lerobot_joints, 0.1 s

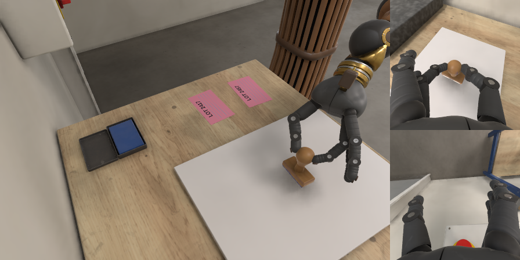R joints 53 0 61 0 -114 -90, 699 -237 1114, 0 0 -100, 0 100 0, 126, tips 0 -75 145, 23 74 147, 0 74 147, -23 74 147. L joints -14 57 91 16 -29 140, 564 630 1007, 77 30 -56, 37 -93 0, 22, tips 0 20 144, 23 -80 145, 0 -20 146, -23 -80 145. Torso joints 915. Camera 871 812 1396, -29 -62 -73, -88 46 -5
{"right_j1.pos": 52.8, "right_j2.pos": 0.0, "right_j3.pos": 61.5, "right_j4.pos": 0.0, "right_j5.pos": -114.3, "right_j6.pos": -90.0, "right_grip.pos": 100, "right_thumb_x.pos": 0.0, "right_thumb_y.pos": -75.3, "right_thumb_z.pos": 145.1, "right_index_x.pos": 23.0, "right_index_y.pos": 73.6, "right_index_z.pos": 146.7, "right_middle_x.pos": 0.0, "right_middle_y.pos": 73.6, "right_middle_z.pos": 146.7, "right_ring_x.pos": -23.0, "right_ring_y.pos": 73.6, "right_ring_z.pos": 146.7, "left_j1.pos": -13.8, "left_j2.pos": 57.2, "left_j3.pos": 91.1, "left_j4.pos": 16.1, "left_j5.pos": -28.8, "left_j6.pos": 140.2, "left_grip.pos": 18, "left_thumb_x.pos": 0.0, "left_thumb_y.pos": 19.7, "left_thumb_z.pos": 144.0, "left_index_x.pos": 23.0, "left_index_y.pos": -79.6, "left_index_z.pos": 144.7, "left_middle_x.pos": 0.0, "left_middle_y.pos": -20.1, "left_middle_z.pos": 145.9, "left_ring_x.pos": -23.0, "left_ring_y.pos": -79.6, "left_ring_z.pos": 144.7, "t1.pos": 915.0}

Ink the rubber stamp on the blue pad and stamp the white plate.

{"right_j1.pos": 52.8, "right_j2.pos": 0.0, "right_j3.pos": 61.5, "right_j4.pos": 0.0, "right_j5.pos": -114.3, "right_j6.pos": -90.0, "right_grip.pos": 100, "right_thumb_x.pos": 0.0, "right_thumb_y.pos": -75.3, "right_thumb_z.pos": 145.1, "right_index_x.pos": 23.0, "right_index_y.pos": 73.6, "right_index_z.pos": 146.8, "right_middle_x.pos": 0.0, "right_middle_y.pos": 73.6, "right_middle_z.pos": 146.8, "right_ring_x.pos": -23.0, "right_ring_y.pos": 73.6, "right_ring_z.pos": 146.8, "left_j1.pos": -13.5, "left_j2.pos": 56.8, "left_j3.pos": 90.8, "left_j4.pos": 16.1, "left_j5.pos": -28.9, "left_j6.pos": 139.7, "left_grip.pos": 6, "left_thumb_x.pos": 0.0, "left_thumb_y.pos": -10.2, "left_thumb_z.pos": 129.0, "left_index_x.pos": 23.0, "left_index_y.pos": -80.2, "left_index_z.pos": 144.4, "left_middle_x.pos": 0.0, "left_middle_y.pos": 23.3, "left_middle_z.pos": 118.9, "left_ring_x.pos": -23.0, "left_ring_y.pos": -80.2, "left_ring_z.pos": 144.4, "t1.pos": 915.0}
